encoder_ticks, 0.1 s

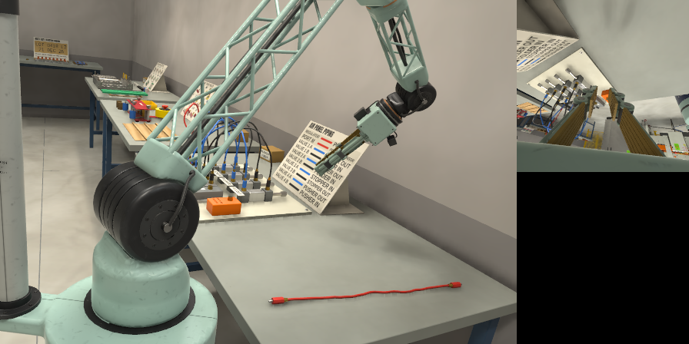R joints 49 34 97 34 75 34, 607 -389 216, 18 61 -77, -98 20 -8, 30. Torso joints 19. Base. Camera -617 -176 534, 96 -1 -29, 3 -99 13
2606,2440,3155,2432,2898,2432,30,19,0,0,2048

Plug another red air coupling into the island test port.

2636,2425,3182,2379,2919,2381,30,19,0,0,2048
